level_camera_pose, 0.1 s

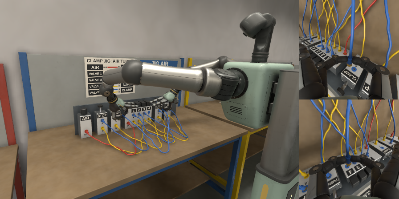R 96 370 1167, -52 86 -3, -74 -46 -50, 6, tips 0 -15 127, 23 103 128, 0 9 130, -23 104 128. L -149 379 1036, 34 81 47, -69 56 -47, 6, tips 0 15 127, 23 -103 129, 0 -9 130, -23 -104 128. Base. Camera 527, 1 25 97, 100 -4 0
R524593542448586497426454450006t500500500i500500500m500500500r500500500 L463595509534581547431556453006t500500500i500500500m500500500r500500500 B500500500

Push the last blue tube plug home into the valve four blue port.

R524593542448586497426454450000t500517489i500500499m500473479 L460599514534581547432556453000t500483489i500498498m500527478
